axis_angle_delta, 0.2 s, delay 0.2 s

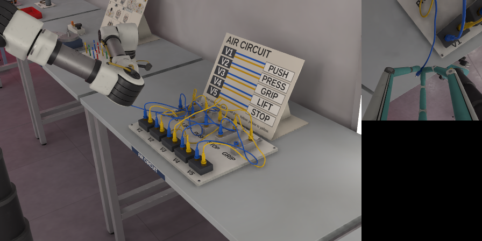R 515 -244 65, 1 15 -99, -98 20 2, 4, tips 0 -11 198, 4 6 197, -4 7 197. Base. Camera -893 -1239 902, 77 42 -48, 44 -90 -7

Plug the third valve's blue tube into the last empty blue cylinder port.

position: 0.0 0.3 6.2; rotation: 0.29 0.24 -0.93 18.1; gripper: 1.3; thumb: 0.0 1.9 -0.7; index: -1.7 -1.3 -0.9; middle: 1.7 -1.4 -0.9
base: 0.0 0.0 0.0
